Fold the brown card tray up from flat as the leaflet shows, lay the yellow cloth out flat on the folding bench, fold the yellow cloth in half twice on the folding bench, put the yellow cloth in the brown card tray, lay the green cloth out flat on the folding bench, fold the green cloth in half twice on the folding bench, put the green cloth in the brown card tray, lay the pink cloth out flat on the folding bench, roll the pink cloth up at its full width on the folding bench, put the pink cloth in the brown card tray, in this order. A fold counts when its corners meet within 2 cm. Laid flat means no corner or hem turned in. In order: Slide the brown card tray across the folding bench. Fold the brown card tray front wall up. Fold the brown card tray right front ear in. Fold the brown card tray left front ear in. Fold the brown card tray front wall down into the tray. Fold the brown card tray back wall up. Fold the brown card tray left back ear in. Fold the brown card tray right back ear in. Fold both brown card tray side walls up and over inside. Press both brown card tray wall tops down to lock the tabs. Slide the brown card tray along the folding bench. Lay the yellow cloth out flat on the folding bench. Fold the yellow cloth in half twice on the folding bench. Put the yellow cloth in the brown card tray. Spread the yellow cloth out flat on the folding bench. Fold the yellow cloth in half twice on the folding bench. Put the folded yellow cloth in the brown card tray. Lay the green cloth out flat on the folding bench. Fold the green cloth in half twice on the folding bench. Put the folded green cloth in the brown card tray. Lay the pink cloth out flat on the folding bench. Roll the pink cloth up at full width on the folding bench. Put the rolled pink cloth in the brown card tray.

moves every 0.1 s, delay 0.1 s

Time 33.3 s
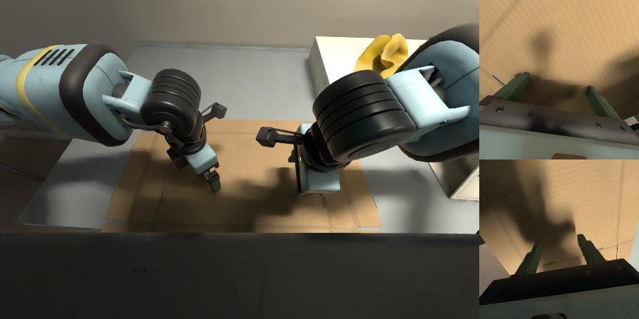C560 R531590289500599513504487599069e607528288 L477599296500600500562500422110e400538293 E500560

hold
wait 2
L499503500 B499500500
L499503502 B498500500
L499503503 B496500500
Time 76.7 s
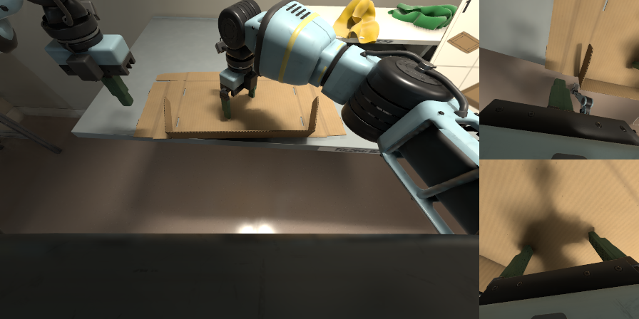C560 R501598354500600500566500575110e556546301 L436571328500600500600500499000e379526276 E500560

R501509500500522500500
R501509500500521499500
R501509500499521499500
R500509501500521500500
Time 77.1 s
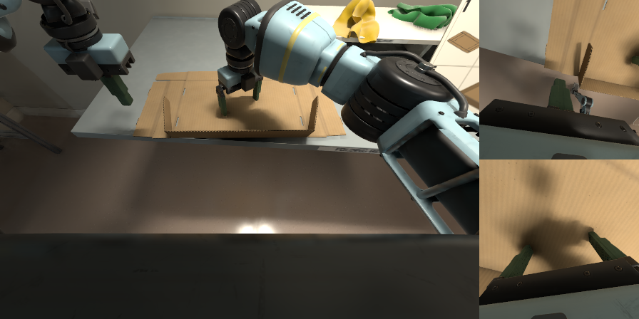C560 R501598354500600500585500553110e556546301 L436571328500600500600500499000e379526277 E500560

R500509501500521500500
R501509501500521500500
R500509500500521500500
R501509500499521500500
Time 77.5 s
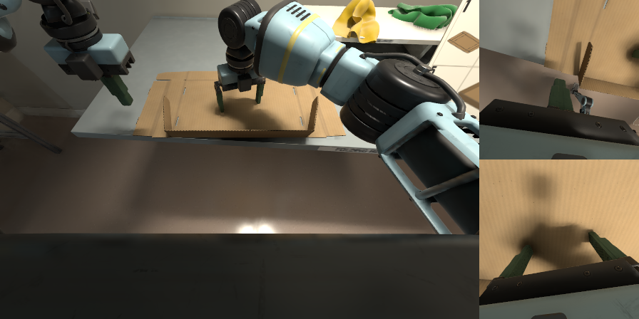C560 R501598354500600501596500528110e556547301 L436571328500600500600500499000e379526277 E500560

R501509500499520500500e500501500
R501509499500520500500e502502500
R501509500500521500500e501504500
R500509499499521500500e500505500
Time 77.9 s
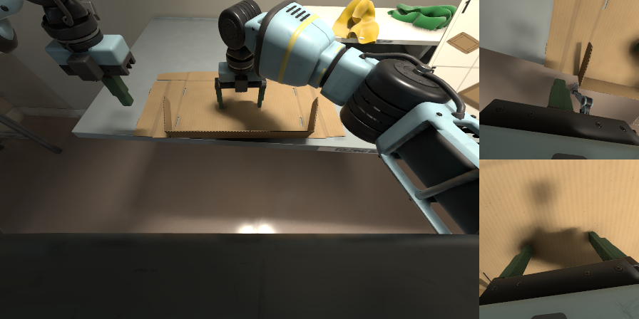C560 R501598354500600500600500501109e556547301 L436571328500600500600500499000e379527277 E500560

R500509499499520500500
R500509500500519500500
R500509500500520500500
R500509500499520500500
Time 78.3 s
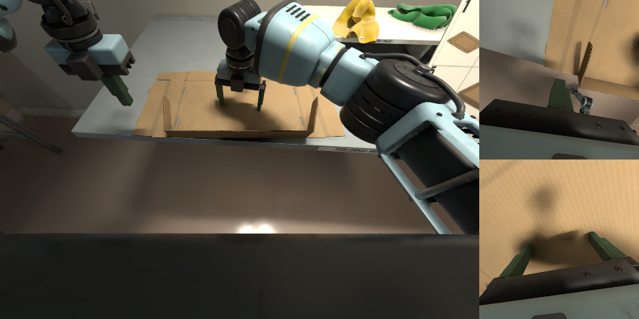C560 R501598354500600501597500475110e556547301 L436571328500600500600500499000e379527277 E500560

R500509500499520500500
R500509500500521500500
R501509500500521500500
R500509499499521500500
